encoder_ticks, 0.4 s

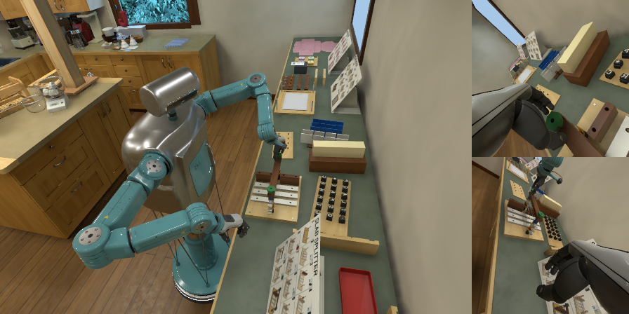R joints 59 95 -56 132 97 -50 -9, 358 -309 1075, 0 0 -100, 71 70 0, 33, tips 15 23 124, 22 70 125, 4 71 125. L joints 110 28 -114 110 82 -103 153, 446 205 1042, -2 -1 -100, -26 -97 1, 50, tips 15 -14 124, 21 -80 126, 4 -80 125. Torso joints 366. Base. Camera 582 -832 1893, -25 73 -63, 96 25 -9
2724,3129,1416,3552,3149,1474,1950,33,15,23,124,22,70,125,4,71,125,3304,2366,750,3294,2982,876,3788,50,15,-14,124,21,-80,126,4,-80,125,366,0,0,2048

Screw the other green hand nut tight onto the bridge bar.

2724,3129,1416,3552,3150,1474,1949,33,15,23,124,22,70,126,4,71,125,3299,2359,755,3281,2995,868,3806,42,15,-20,124,21,-75,126,5,-75,125,366,0,0,2048
